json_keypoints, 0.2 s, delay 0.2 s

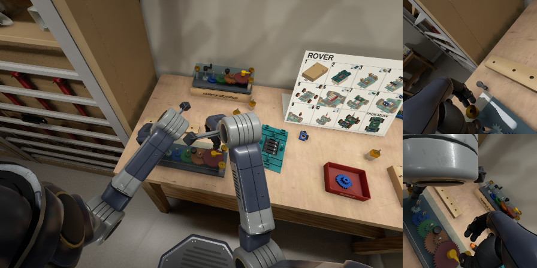R 439 47 164, 0 0 -100, 91 42 0, 29, tips 15 25 124, 24 69 125, 6 69 125, -10 40 66, -22 39 60. L 437 258 82, 0 0 -100, -31 -95 0, 30, tips 15 -24 124, 24 -69 126, 6 -69 126, -10 -40 66, -21 -39 59. Base. Head 12 55. Camera 103 16 685, 56 12 -82, 21 -98 0
{"right": {"points": [439.5, 47.5, 284.1, 417.0, 37.0, 164.1, 461.8, 57.8, 164.1], "thumb": [15.3, 24.7, 124.1], "index": [23.5, 69.0, 124.8], "middle": [5.8, 69.0, 124.8], "ring": [-9.6, 40.5, 66.1], "little": [-21.6, 38.8, 59.5]}, "left": {"points": [437.0, 257.5, 202.2, 428.9, 234.0, 82.1, 444.4, 281.5, 82.2], "thumb": [15.1, -24.1, 124.3], "index": [24.1, -68.7, 125.6], "middle": [6.0, -69.4, 125.6], "ring": [-10.1, -40.1, 66.0], "little": [-21.3, -39.0, 59.4]}, "base": [0.0, 0.0, 0.000], "head": [0.209, 0.961]}

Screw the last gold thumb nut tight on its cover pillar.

{"right": {"points": [439.7, 47.3, 284.1, 417.3, 36.8, 164.1, 462.0, 57.6, 164.1], "thumb": [15.5, 23.9, 124.1], "index": [23.5, 69.1, 124.8], "middle": [5.8, 69.1, 124.8], "ring": [-9.6, 40.5, 66.2], "little": [-21.5, 38.8, 59.6]}, "left": {"points": [437.1, 257.6, 202.0, 430.5, 239.5, 82.0, 442.6, 276.3, 82.1], "thumb": [15.1, -29.1, 124.3], "index": [24.1, -62.7, 125.6], "middle": [6.0, -63.4, 125.6], "ring": [-10.2, -40.0, 66.0], "little": [-21.1, -39.0, 59.4]}, "base": [0.1, 0.0, 0.000], "head": [0.208, 0.959]}
